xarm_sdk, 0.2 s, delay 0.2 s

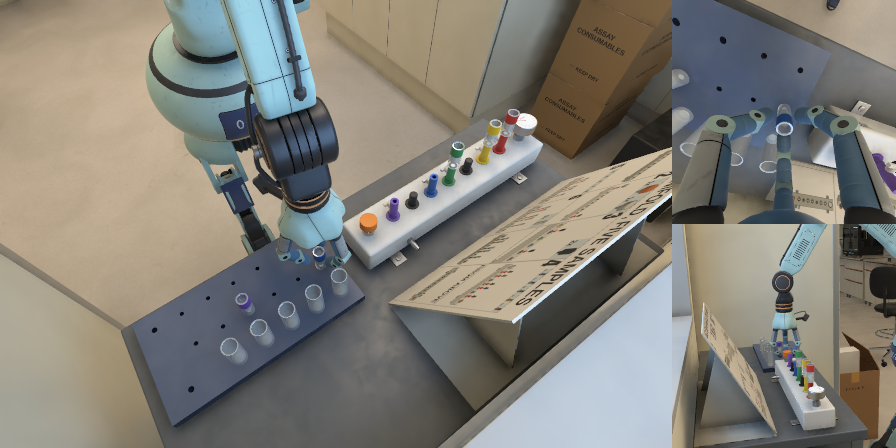R 456 -78 42, 0 0 -100, 17 99 0, 29, tips 0 -22 146, 19 11 147, -19 11 147. Base. Camera 746 -203 592, -48 27 -83, 56 83 -5
arm.set_servo_cartesian([456.0, -78.2, 42.2, 179.8, -0.1, 170.2])
arm.set_gripper_position(171)
arm.move_thumb(0.0, -22.2, 146.5)
arm.move_index(19.2, 11.4, 146.6)
arm.move_middle(-19.3, 11.0, 147.0)
base.move(0.0, 0.0, 0.0)

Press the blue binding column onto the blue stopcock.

arm.set_servo_cartesian([455.9, -77.9, 41.7, 179.8, 0.0, 170.2])
arm.set_gripper_position(109)
arm.move_thumb(0.0, -17.2, 146.5)
arm.move_index(15.2, 8.4, 146.6)
arm.move_middle(-14.3, 8.0, 147.0)
base.move(-0.1, 0.0, 0.0)
